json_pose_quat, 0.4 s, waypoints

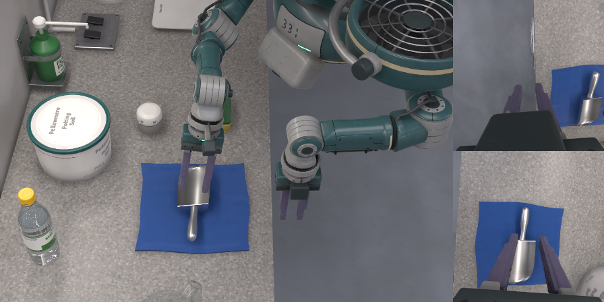R 463 35 134, 27 9 -96, 71 -69 14, 35. L 385 235 165, 0 0 -100, 74 -68 0, 22. Camera 1048 695 1278, -46 -45 -76, -72 69 3
{"right": {"position": [0.463, 0.035, 0.134], "rotation": [0.014, 0.908, 0.392, 0.145], "gripper": 0.035}, "left": {"position": [0.385, 0.235, 0.165], "rotation": [0.001, 0.915, 0.402, -0.002], "gripper": 0.022}}

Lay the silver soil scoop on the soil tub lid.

{"right": {"position": [0.464, 0.036, 0.084], "rotation": [0.015, 0.910, 0.389, 0.146]}, "left": {"position": [0.384, 0.235, 0.123]}}
